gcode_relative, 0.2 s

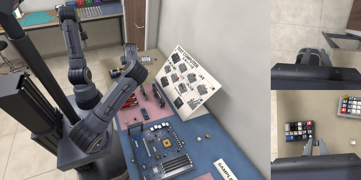R 395 321 107, 0 44 -90, 100 -1 0, 18. L 100 680 133, 0 0 -100, 100 -1 0, 29. Base. Camera 189 -512 770, 20 64 -74, 95 -32 -2

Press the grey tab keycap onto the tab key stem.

T1 G91 G1 X-17.1 Y43.7 Z-30.1 A0.0 B0.0 C0.0 S15.7
